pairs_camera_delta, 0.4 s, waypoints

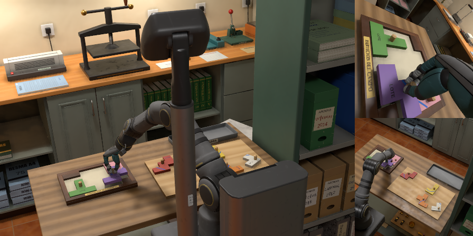R -249 203 1766, 5 92 38, -90 -12 42, 6, tips 12 30 105, 18 46 105, 4 50 105. Base. Camera 1851, -5 -90 -44

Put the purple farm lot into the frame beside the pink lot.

position x=+2 y=+6 z=+5 rotation rx=-0.9 ry=-1.6 rz=+0.0 grip=-6 thumb thumb_x=-1 thumb_y=+3 thumb_z=-1 index index_x=+0 index_y=-3 index_z=-1 middle middle_x=+0 middle_y=-3 middle_z=-1 | base forward=+0 left=+0 turn_left=+0.0
